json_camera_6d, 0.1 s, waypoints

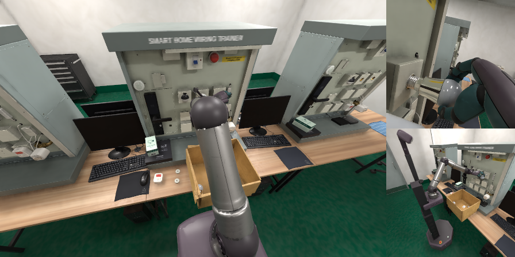R 195 -185 829, 45 8 89, 76 -55 -34, 48, tips 15 15 124, 24 78 125, 7 79 125, -10 42 56, -22 42 51. Base. Head -12 43. Camera 950, 0 -73 -68
{"arm": {"position": [0.195, -0.185, 0.829], "rotation": [-0.466, -0.830, 0.306, 0.763, -0.552, -0.336], "gripper": 0.048, "thumb": [0.015, 0.015, 0.124], "index": [0.024, 0.078, 0.125], "middle": [0.007, 0.079, 0.125], "ring": [-0.010, 0.042, 0.056], "little": [-0.022, 0.042, 0.051]}, "base": [0.000, 0.000, 0.000], "head": [-0.202, 0.751]}

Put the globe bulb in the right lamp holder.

{"arm": {"position": [0.194, -0.187, 0.831], "rotation": [-0.466, -0.830, 0.305, 0.763, -0.552, -0.336], "gripper": 0.033, "thumb": [0.016, 0.036, 0.120], "index": [0.022, 0.067, 0.123], "middle": [0.006, 0.067, 0.122], "ring": [-0.010, 0.042, 0.056], "little": [-0.022, 0.042, 0.051]}, "base": [0.000, 0.000, 0.000], "head": [-0.199, 0.752]}
